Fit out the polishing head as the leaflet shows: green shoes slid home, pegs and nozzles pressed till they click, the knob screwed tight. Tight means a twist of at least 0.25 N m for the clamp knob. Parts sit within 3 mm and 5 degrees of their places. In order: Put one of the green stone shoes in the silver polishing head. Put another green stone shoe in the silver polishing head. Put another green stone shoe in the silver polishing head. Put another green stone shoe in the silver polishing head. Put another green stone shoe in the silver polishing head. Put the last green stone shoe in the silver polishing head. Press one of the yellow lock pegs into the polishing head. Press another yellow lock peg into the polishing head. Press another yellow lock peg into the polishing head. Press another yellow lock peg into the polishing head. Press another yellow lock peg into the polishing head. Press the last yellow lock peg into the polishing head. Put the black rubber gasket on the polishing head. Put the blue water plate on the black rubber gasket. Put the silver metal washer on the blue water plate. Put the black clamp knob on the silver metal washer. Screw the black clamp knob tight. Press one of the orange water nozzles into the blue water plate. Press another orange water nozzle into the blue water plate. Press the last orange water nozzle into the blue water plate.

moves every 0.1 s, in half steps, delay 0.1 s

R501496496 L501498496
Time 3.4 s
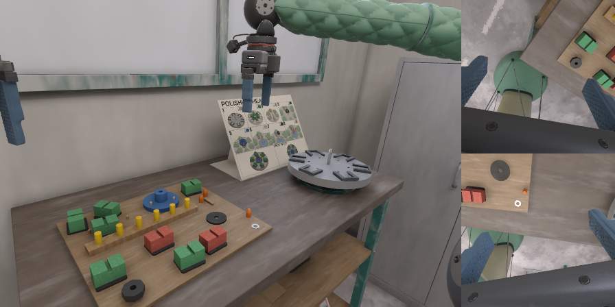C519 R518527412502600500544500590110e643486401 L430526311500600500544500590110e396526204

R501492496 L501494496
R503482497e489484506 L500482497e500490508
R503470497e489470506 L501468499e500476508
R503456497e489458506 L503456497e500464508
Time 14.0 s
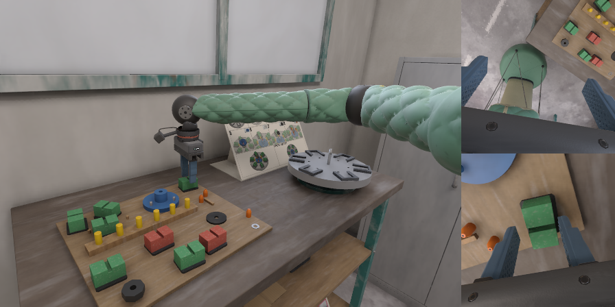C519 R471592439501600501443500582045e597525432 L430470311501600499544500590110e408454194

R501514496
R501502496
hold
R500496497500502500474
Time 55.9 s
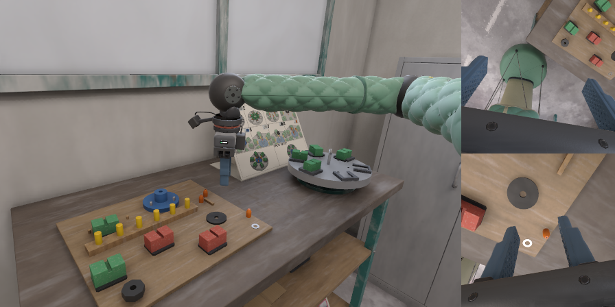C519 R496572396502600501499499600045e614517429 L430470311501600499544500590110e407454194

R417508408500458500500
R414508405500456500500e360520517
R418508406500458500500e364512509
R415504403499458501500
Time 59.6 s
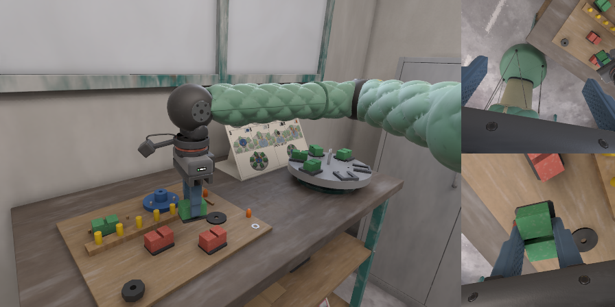C519 R489575376501600501457499590031e606519431 L431470311501600500544500590110e408454194

R600478578500522500500
R597476575500522497500
R598476574501522499500
R603478575500522500500
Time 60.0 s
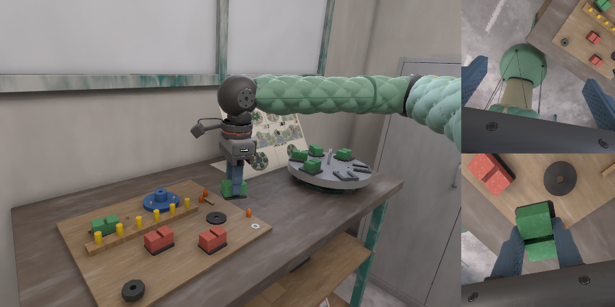C519 R511571393501600501474500596031e637514421 L431470311500600500544500590110e407454194

R600478572500522500500
R603474578501522499500e599490442
R601476576501522499500
R603476578500524500500
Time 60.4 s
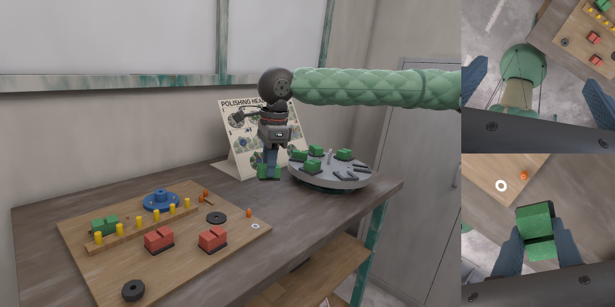C519 R534566410501600501490500600031e663511406 L431470311501600500544500590110e407454194

R600476575500522500500e572490441
R600476578501522499500e562494446
R600478578501522499500e554494449
R601478579501522499500e548494452
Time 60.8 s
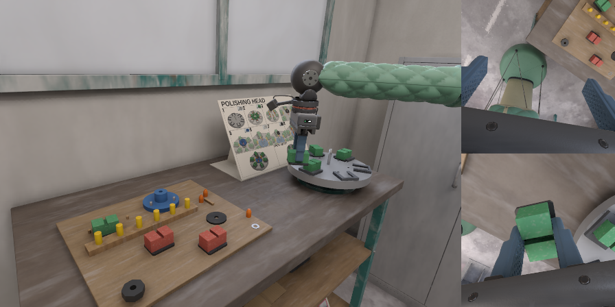C519 R556562428501600500508500600031e679509392 L431470311500600500544500590110e407455194

R601478576501522499500e541496456
R600476572501522499500e533494462
R601480574501522499500e529498467
R600482575501520499500e523498472
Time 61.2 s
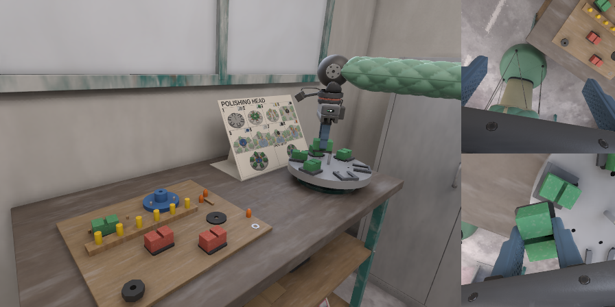C519 R578558445502600500524500597031e689508381 L431470311501600500544500590110e407455194

R593486571500514500500e515496481
R584496563500510500500e508498488
R559524545e503500497
R532556525e497502503
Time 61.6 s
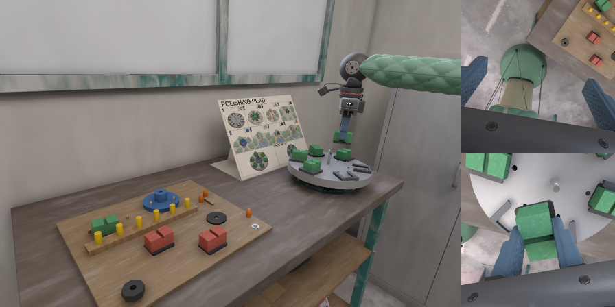C519 R598558460501600499534501594031e692508376 L431470311501600500544500590110e407454193

R514574511e495502509
R504578501e493506510
R499560499503500500500e490500513
R500544494
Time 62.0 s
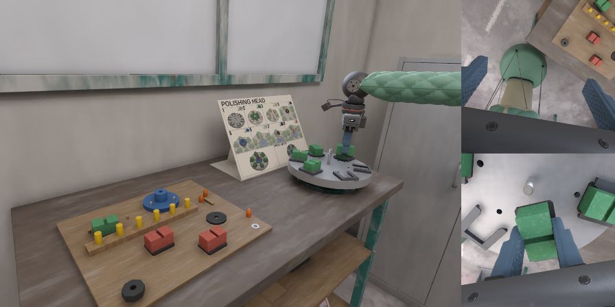C519 R601574463502600499534500594031e692509377 L431470311500600500544500590110e407455194

R500516497
hold
R501496496
hold
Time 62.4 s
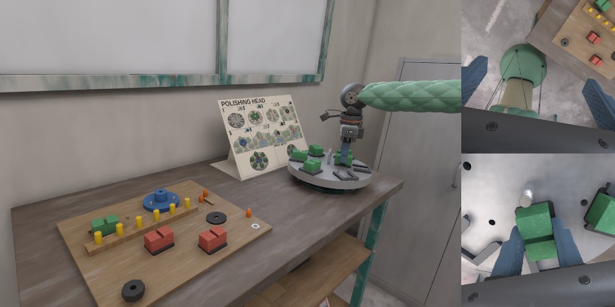C519 R601578463502600500534499594031e692509377 L431470311500600500544500590110e407455193

R500498497
R501506499
R501512499
R507506496
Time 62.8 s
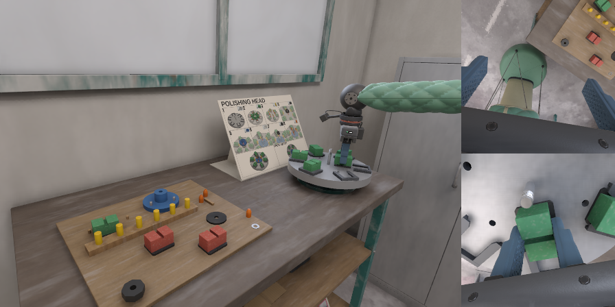C519 R601580463502600500534499594031e692509377 L431470311501600500544500590110e407455194

R514498491
R525498488
R535498486e511502483
R541498483e514504480 Le500502511
